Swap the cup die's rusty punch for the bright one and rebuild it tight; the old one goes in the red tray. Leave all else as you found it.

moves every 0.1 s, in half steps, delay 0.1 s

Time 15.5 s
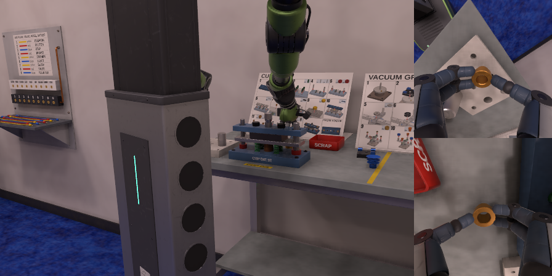C513 R573589595500600500438500421027t500478628i512522631m488522630e552491506 L488582611500600499478501598023t500520628i512480630m488480630e467508513

R500516498 L498516498
R500510498 L500510498
hold
hold
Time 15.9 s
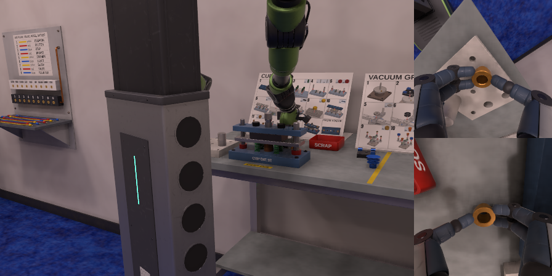C513 R573592595500600500439500421027t500478628i512522630m488522630e552487510 L488584611500600500478500598023t500520628i512480630m488480630e467508513

hold
Rt500505498i500494497m500494497 L500502498t500495498i500506497m500505498
Rt500502499i500498499m500498499 Lt500498499i500502499m500502499
Rt500499500i500501500m500501500 Lt500501500i500499500m500499500
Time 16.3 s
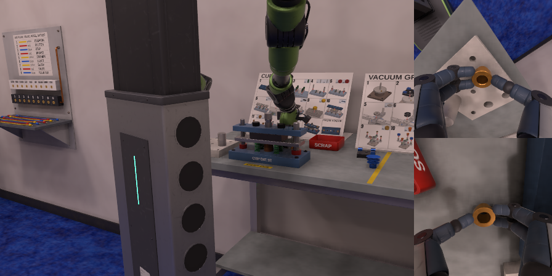C513 R573592595500600500439500421028t500478628i512522630m488522630e552487510 L488584611500600500479500598023t500520628i512480630m488480630e467508513

Rt500498500i500502500m500502500 Lt500502500i500498500m500498500
Rt500497500i500504500m500504500 Lt500503500i500496500m500496500
Rt500496500i500505500m500505500 Lt500504500i500495500m500495500
Rt500492501i500507500m500508500 Lt500509500i500491500m500491500
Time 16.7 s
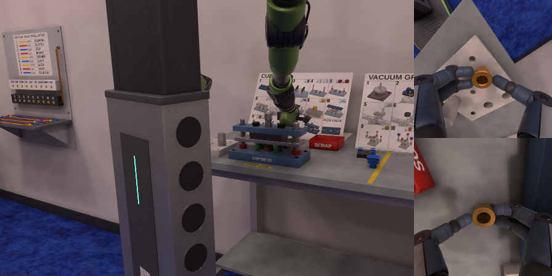C513 R573592595500600500439500421033t500475628i512525630m488525630e552487510 L488585611500600500478500598029t500523628i512477630m488477630e467508514

Ri500506500m500506500 Lt500508501
hold
hold
R500496498 L498496498
R500486498 L498488498
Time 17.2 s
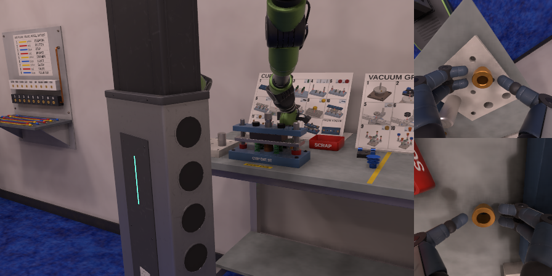C513 R573592595500600500439500421047t500468629i512532630m488532630e552487510 L488585611500600500478500598045t500532629i512469630m488469630e467508513

R501472496 L499476496
R499456496 L499462496
R499440494 L499452496
R499418496 L500436498
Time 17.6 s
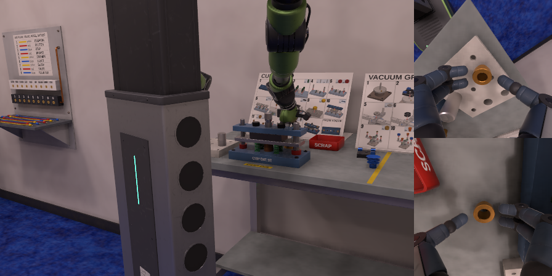C513 R573588595500600500438500421047t500467629i512532630m488532630e552491506 L488582611500600500478500598045t500532629i512469630m488469630e467508513

R499400496 L502420498
R498384498 L510404497
R497374493 L521396495500502500500
R486372484 L538406491500514500500
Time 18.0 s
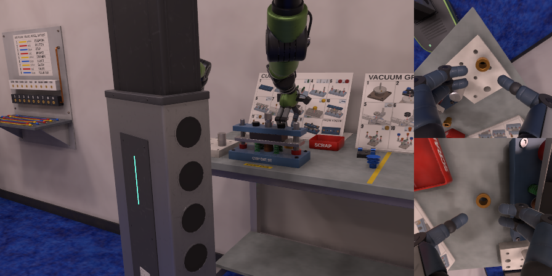C513 R573572595500600500438500421048t500467629i512532630m488532630e551497497 L488569611500600500478500598046t500532629i512469630m488469630e467507511

R473382466 L550424487500524500500
R450406442498496500500 L559446486498530500500
R433434421498492500500 L559460486498530498500
R422464410498490500500 L550474489500524498500
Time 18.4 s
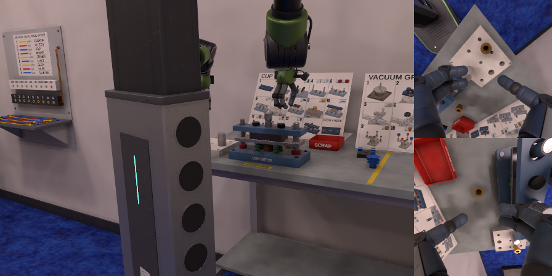C513 R569552591500600501439501421048t500467629i512532630m488532630e549501490 L496555610499600500489500599046t500532629i512469630m488469630e465507512

R421486408500490502500 L538482489500518498500
R429510421500492502500 L523490493
R442528439498494502500
R461546466498496500500
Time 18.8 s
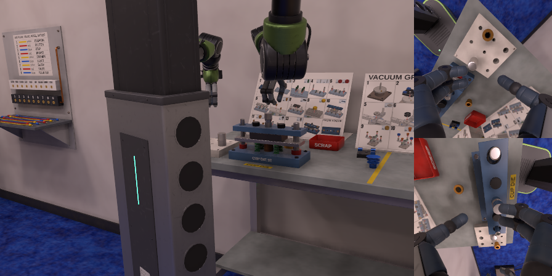C513 R556548576500600501444501417048t500467629i512532630m488532630e545506476 L503551608500600500501500600046t500532629i512469630m488469630e464508515

R478558485
R488558496
R492548501
R496530499
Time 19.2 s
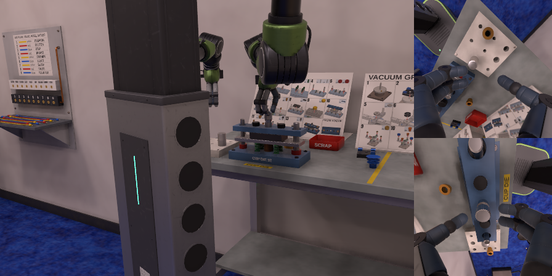C513 R551557572500600500445500416048t500467629i512532630m488532630e543508471 L504551608500600500502500600046t500532629i512469630m488469630e464508515

hold
hold
hold
hold
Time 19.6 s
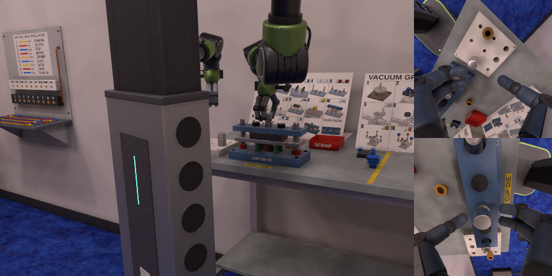C513 R550561572500600500445500416048t500467629i512532630m488532630e543508471 L504551608500600500502500600046t500532629i512469630m488469630e464508515

hold
hold
R500498498
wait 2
Rt500498502i500502502m500502502
Rt500488511i500511510m500511510
Rt500473516i500526516m500526516
Rt500465513i500531513m500531513
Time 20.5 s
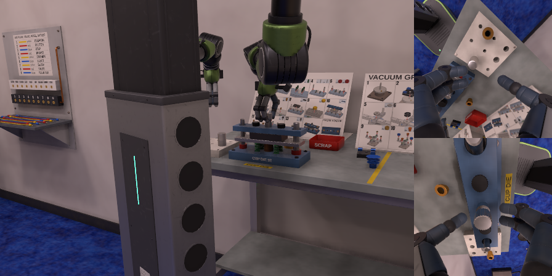C513 R550561572500600500445500416055t500463633i512536634m488536634e543508471 L504551608500600500502500600046t500532629i512469630m488469630e464508515

Rt500472506i500525507m500525507
hold
Rt500494499i500509499m500509499
Ri500505499m500505499
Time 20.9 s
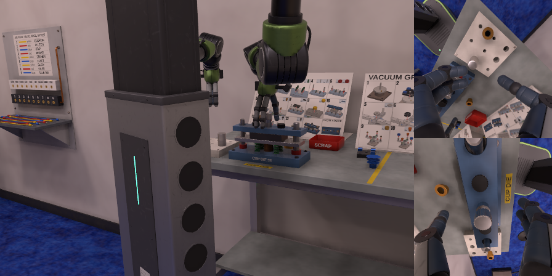C513 R550561572500600500445500416125t500427646i512569648m488569648e543508471 L504551608500600500502500600046t500532629i512469630m488469630e464508515

hold
Rt500499500 Lt500502502i500498502m500498502
Lt500512510i500489510m500489510
Lt500527516i500474516m500474516
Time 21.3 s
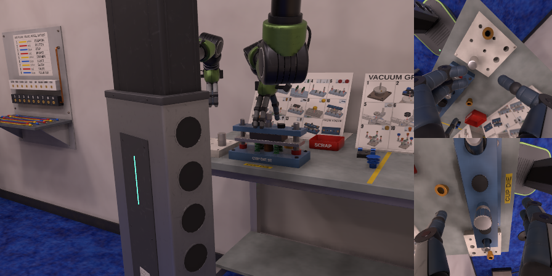C513 R550561572500600500445500416126t500425645i512574646m488574646e543508471 L504551608500600500502500600049t500533631i512467632m488468632e464508515

Lt500535513i500469514m500468514
Lt500529506i500474507m500474507
hold
Lt500507499i500491499m500491499
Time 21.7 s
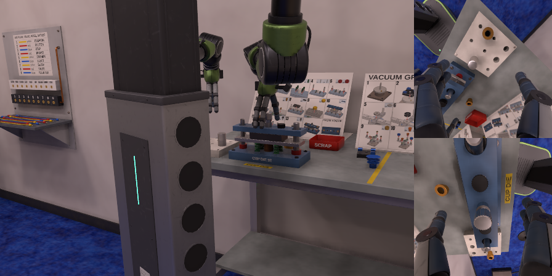C513 R550561572500600500445500416126t500425645i512574646m488574646e543508471 L504551608500600500502500600121t500571646i512432648m488432648e464508515

hold
hold
R500514500497500504500t500509500i500491500m500491500
R500530500493498505500t500512500i500488500m500488500
R500540500t500512500i500489500m500489500
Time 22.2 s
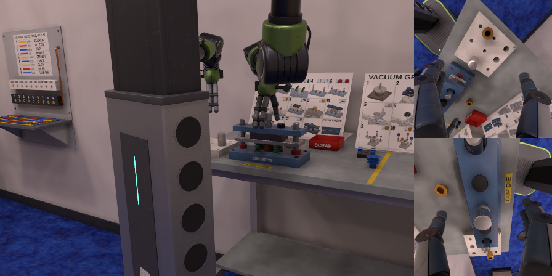C513 R550561572500600499445499416126t500427646i512572647m488572647e543508471 L504551608500600500502500600126t500575645i512426647m488426647e464508515

R498542500t500511500i500489500m500489500
R498540498500500502500t500511500i500489500m500489500
R499534496t500511500i500489500m500489500
R501522496t500505500i500497500m500497500
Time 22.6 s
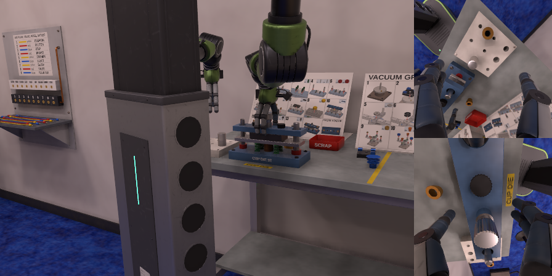C513 R550568572498600496446496416097t500443646i512556647m488556647e544507473 L504551608500600500502500600126t500575645i512426647m488426647e464508515

Rt500520499i500486500m500486500
Rt500504500i500497500m500497500
Rt500517498i500485499m500485499
Rt500503500i500498500m500498500
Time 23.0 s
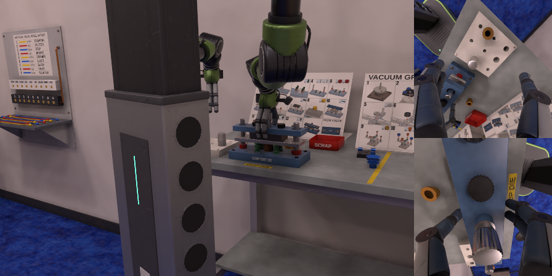C513 R550571572497600497446496416070t500458646i512545647m488545647e544507473 L504551608500600500502500600126t500575645i512426647m488426647e464508515

Rt500511500i500491500m500491500
Rt500512500i500488500m500488500
hold
R499500496t500502500i500495500m500495500
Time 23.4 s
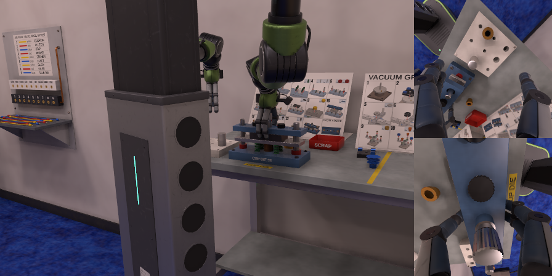C513 R550571572497600497446496416053t500466646i512536647m488536647e544507473 L504551608500600500502500600126t500575645i512426647m488426647e464508515

Rt500519494i500487497m500487497
Rt500534486i500475493m500475493
Rt500543479i500467489m500467489
hold
Rt500541481
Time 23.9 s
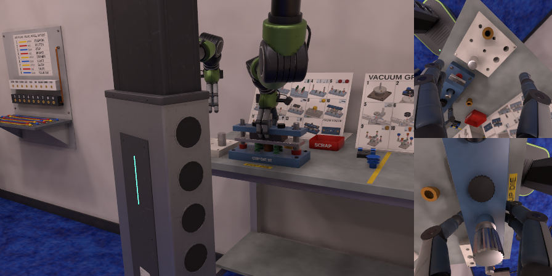C513 R550572572497600497446496416049t500468645i512534647m488534647e544507473 L504551608500600500502500600126t500575645i512426647m488426647e464508515

Rt500540481
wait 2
R498490498
R498482498
R498474498t500541481i500466489m500466489
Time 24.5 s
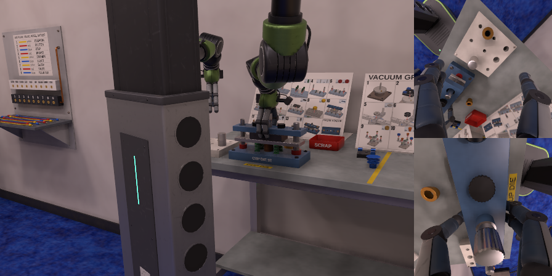C513 R550571572497600496446495416045t500471644i512532646m488532646e544507473 L504551609500600500502500600126t500575645i512426647m488426647e464508515

R498470498
R498470498t500538481i500467488m500467488
R498462500
R498458500t500539481
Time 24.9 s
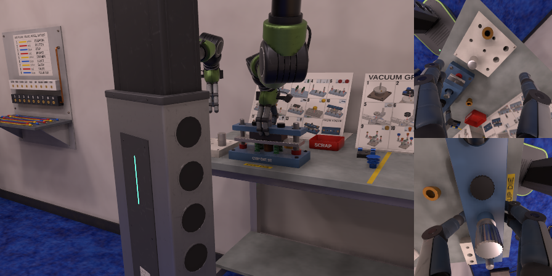C513 R550569572497600496446495416043t500472644i512532647m488532647e544507473 L504551609500600500502500600126t500575645i512426647m488426647e464508515

R498458500
R500438500
R500426500
R502408500
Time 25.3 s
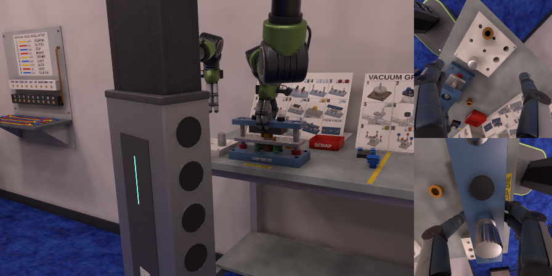C513 R550562572497600497446496416045t500471644i512533647m488533647e544507472 L504551608500600500502500600126t500575645i512426647m488426647e464508515

R507402497
R522402487500510500500
R542414476500520502500 L501498494t500495500i500504500m500504500
R562440465500534502500 L510496485500506500500t500487500i500512500m500512500
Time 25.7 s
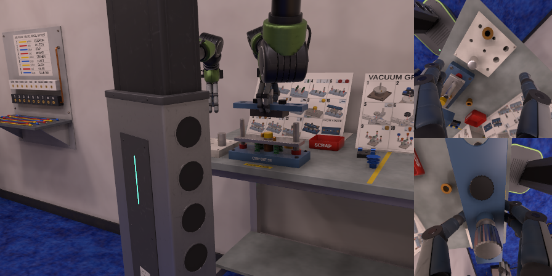C513 R552548572497600497443496418046t500471644i512534647m488534647e544507473 L504551609500600500502500600126t500575645i512426647m488426647e464508515

R573464458500540500500 L522496477500514500500t500488500i500512500m500512500
R579482455498546500500 L538496463500522500500t500488500i500511500m500511500
R582490453500546500500 L552496451500528500500t500488500i500511500m500511500
R582492453500548500500 L563494441500534500500t500488500i500511500m500511500
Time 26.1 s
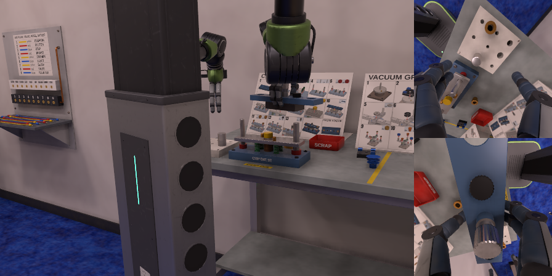C513 R565544565496600497425495434047t500470644i512535647m488535647e546508471 L508551605500600499511500599101t500559646i512441647m488441647e462507514

R584492452500548500500 L572494436500540500500t500488500i500511500m500511500
R584492450500548498500 L577496432500540498500t500489500i500511500m500511500
R584492450498546498500 L581498429500538498500t500495500i500509500m500509500
R580496453498546498500 L586502426500534498500t500496500i500504500m500504500
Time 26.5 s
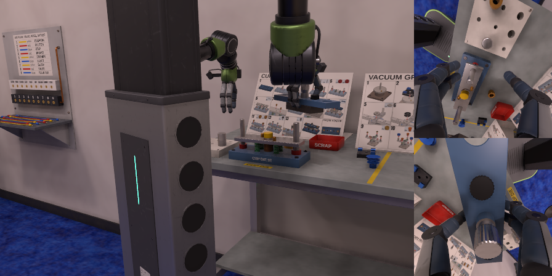C513 R580545557495600499410495458048t500470645i512535647m488535647e548508468 L521551594500600500533500595073t500545646i512455647m488454647e457507515

R573502456500546500500 L592504423500528500500t500499500i500500499m500500499
R564512461500548500500 L594506421498524500500t500494499i500503499m500503499
R556522466500546500500 L594510423498522498500t500499500i500502500m500502500
R551542469500532498500 L583522431498518498500t500494500i500505500m500505500
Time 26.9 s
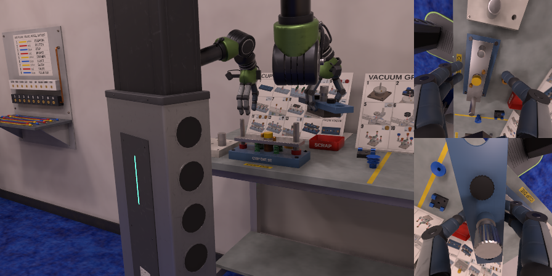C513 R593548550495600500401495485048t500470645i512535647m488535647e550508467 L537551582499600500548500588066t500541645i512458646m488458646e455508522

R544564472500518498500 L567536443498512498500t500501500i500501500m500501500
R529584478 L546542460
R516594484 L530538474t500503500
R505596491500500500500 L514524486i500499500m500499500
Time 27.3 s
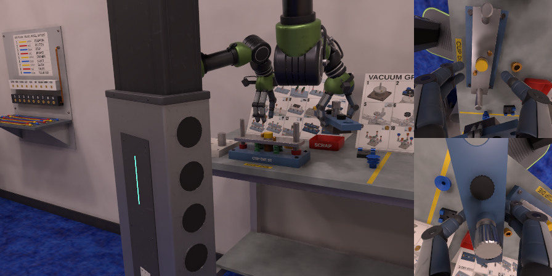C513 R600561546495600501400495496049t500470645i512535647m488535647e551508466 L549558573500600500554500584064t500541645i512460646m488460646e458509528

R501592494
R498574498 L500502498
R496552499
R498524500
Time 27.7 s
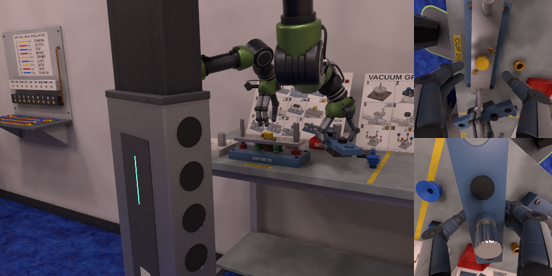C513 R601578546495600500400495496049t500469645i512535647m488535647e552508466 L551560572500600500554500584065t500542645i512459646m488459646e459509529

hold
L496498497
hold
hold
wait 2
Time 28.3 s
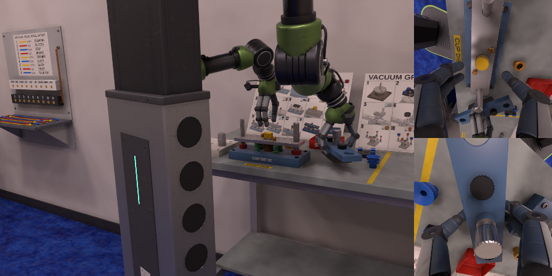C513 R601582546495600501400495496049t500470645i512535647m488535647e552508467 L551560572500600500554500584065t500542645i512459646m488459646e459509529

R496498499 L496516497
R494508501498500498500 L496532499502502500500
R494516501 L494544499
R494516501 L496542499
R496512499 L496538499
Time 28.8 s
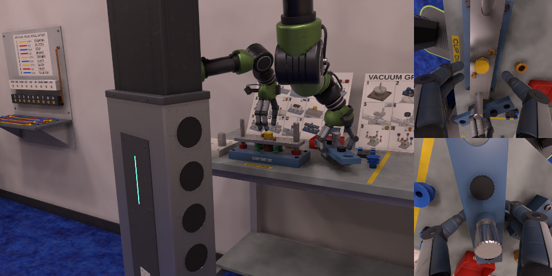C513 R600584546496600500400496496049t500470645i512535647m488535647e552508468 L550565572500600500555500584065t500542645i512459646m488459646e459509529

R498508498500498500500 L498534498t500496500i500504500m500504500
R498504498 L498522498t500488500i500512500m500512500
R498502498 Lt500488500i500512500m500512500
R498498498 Lt500488500i500512500m500512500
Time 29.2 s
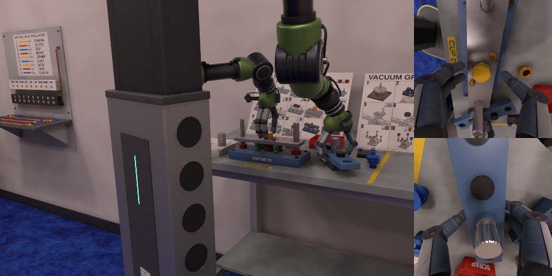C513 R600588546496600500400496495049t500470645i512535647m488535647e552508469 L550571572500600500555500584057t500538646i512463646m488463646e459509529

R498498498 Lt500488500i500512500m500512500
Lt500488500i500512500m500512500
Lt500488500i500512500m500512500
Lt500497500i500502500m500502500
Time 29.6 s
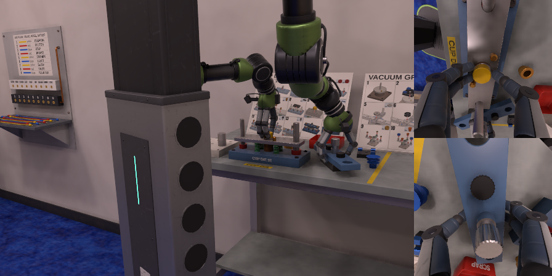C513 R600588546496600500400496495048t500470645i512535647m488535647e553508469 L550571572500600500555500584027t500522646i512478647m488478647e459509529

Lt500495497i500502498m500504498
R500488498 Lt500489494i500507496m500508496
Lt500486494i500510496m500511496
hold
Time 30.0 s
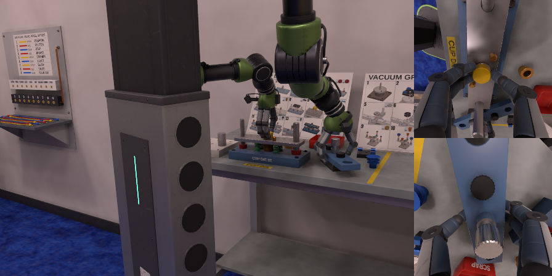C513 R600589546496600500400496495049t500470645i512535647m488535647e553508469 L550571572500600500555500584023t500520645i512480646m488479647e459509529

Li500511497m500513496
R498488498
hold
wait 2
R498498498t500531488i500473493m500473493 L498482498t500489497i500509498m500511497
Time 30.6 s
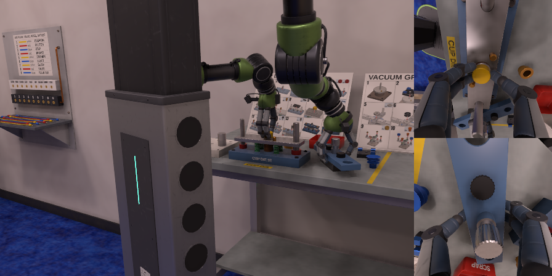C513 R600589546496600500400496495049t500470645i512536647m488536647e552508469 L550571572500600500555500584022t500519644i512480646m488479646e459509529

Rt500509498i500492499m500492499 L498462498t500492498i500507498m500509497
Rt500499500i500501500m500501500 L496436499
R498496498t500497500i500502500m500502500 L491420505500498500500t500491497
R498484498t500497500i500503500m500503500 L479420521500488500500
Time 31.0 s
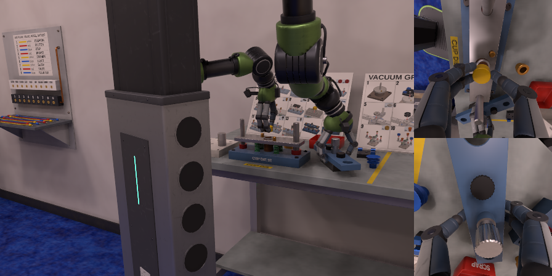C513 R600588546496600500400496495052t500468645i512537647m488537647e553508469 L550564572500600500555500584023t500520645i512480646m488479646e459509529

R498466498t500495500i500504500m500504500 L462434541500476500500
R498436498t500484500i500513499m500513499 L442458562500466500500t500489496i500508497m500510497
R496408497t500481500i500516499m500515499 L428478574500460502500t500488496i500509497m500511497
R496384499t500487500i500509499m500509499 L419492581500458502500t500486495i500510497m500512496
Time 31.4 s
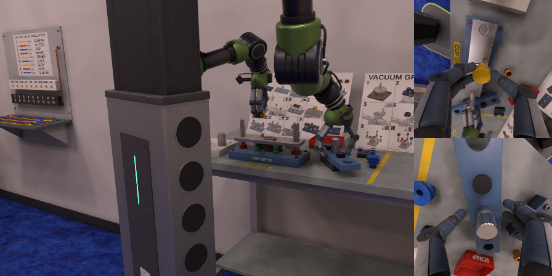C513 R600581546496600500400496495072t500457645i512546647m488546647e552508468 L543554580501600500542500591023t500520645i512481646m488479646e458509527

R492374501i500502500m500502500 L415498583502458502500
R479378507498498500500i500498500 L411502586502460500500
R463390515498492500500 L406506587502462500500t500487495
R452416523500478500500m500499500 L402506587502466500500
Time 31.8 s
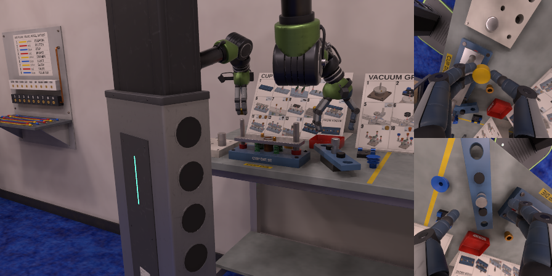C513 R598560547497600500400497495086t500448645i512551647m488551647e551508466 L528554595500600500519500598022t500520645i512481646m488479646e459508522

R446444526500466500500 L399508582502466502500
R439468529500458500500 L399516580502464502500
R433482531500454500500 L404526577502464502500
R428490534500454498500 L415546566502470502500
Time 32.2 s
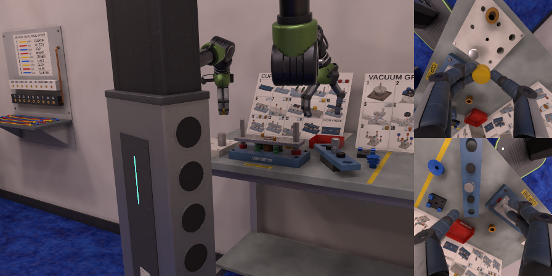C513 R589551552497600499403497475085t500448645i512551647m488550647e549508466 L511556609500600499498501600022t500519645i512481646m488479646e464509520

R422494537502454498500 L434566553502476502500
R420496539502454498500 L454584536
R418498538502454500500 L472592522
R420498539502454500500 L487586508
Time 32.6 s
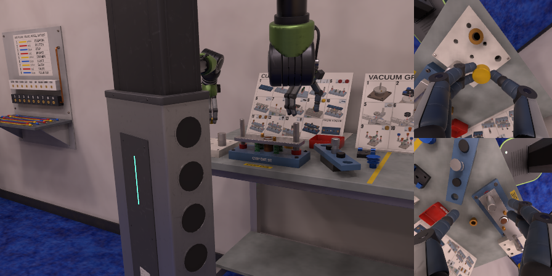C513 R575550559499600499414498449085t500448645i512551647m488550647e547509466 L500568618500600499485501599022t500519645i512481646m488479646e468509522

R420498539502452500500 L496572501
R422498539502452498500 L500554498
R424500539502454498500 L500538498
R428512536502462500500 L500528498t500492498i500507498m500509497
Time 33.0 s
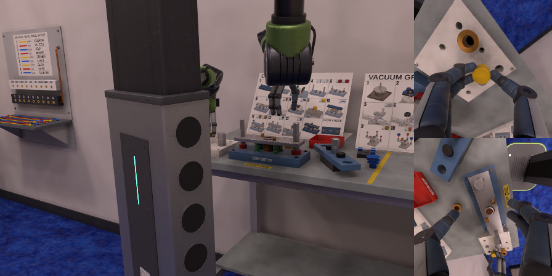C513 R562550566500600499432499427085t500448645i512551647m488550647e545508468 L499580619499600500485500599022t500519645i512481646m488479646e469509523

R437526533502470500500 L500522498
R452536525500482500500 L500514498
R465540517 L500506498
R481528507
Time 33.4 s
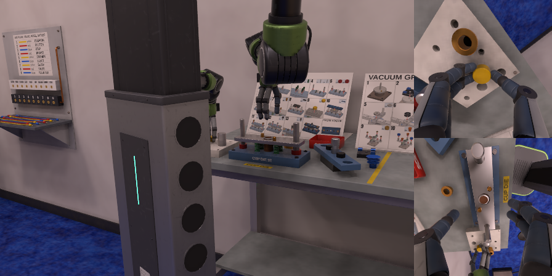C513 R551555571501600499445500416085t500448645i512551647m488550647e544508471 L499584619500600500485500599023t500520645i512481646m488479646e469510524

hold
hold
hold
R501514496502500502500 Lt500493498i500505499m500507498
